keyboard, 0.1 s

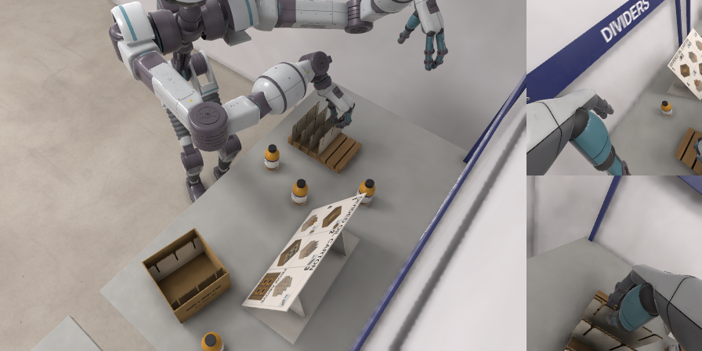R 293 1080 1007, 5 100 -2, 78 -5 -62, 0, tips 22 47 153, 34 66 154, 9 67 154. L 493 774 1023, 0 100 0, -46 0 89, 119, tips 21 14 152, 30 -130 154, 6 -130 154. Base. Camera 1213, 1 82 57, 100 -1 0

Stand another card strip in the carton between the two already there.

R> r12
